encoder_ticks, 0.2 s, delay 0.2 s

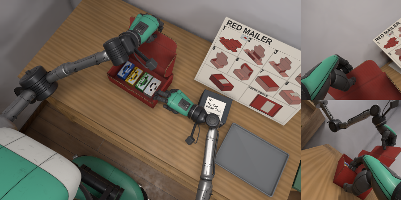R joints 47 41 -35 81 125 -67 -80, 540 -108 65, 6 64 -76, 6 76 65, 45, tips 15 17 124, 23 77 125, 6 77 125, -10 40 66, -22 39 60. L joints 78 13 -48 91 11 -78 45, 684 3 271, 50 -4 -86, -86 7 -50, 6, tips 15 -35 123, 21 -60 125, 4 -52 125, -13 -53 122, -28 -62 109. Torso joints 182. Base. Camera 234 -216 960, 30 16 -94, 49 -87 2
2581,2517,1651,2975,3472,1280,1134,45,15,17,124,23,77,125,6,77,125,-10,40,66,-22,39,60,2936,2198,1500,3084,2177,1164,2563,6,15,-35,123,21,-60,125,4,-52,125,-13,-53,122,-28,-62,109,182,0,0,2048

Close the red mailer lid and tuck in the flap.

2586,2513,1636,2962,3451,1280,1134,29,15,17,124,21,53,120,7,77,126,-10,40,65,-21,39,60,2837,2276,1435,3242,1973,1239,2694,0,20,-70,106,20,-41,116,5,-41,118,-11,-45,118,-28,-59,108,181,0,0,2048
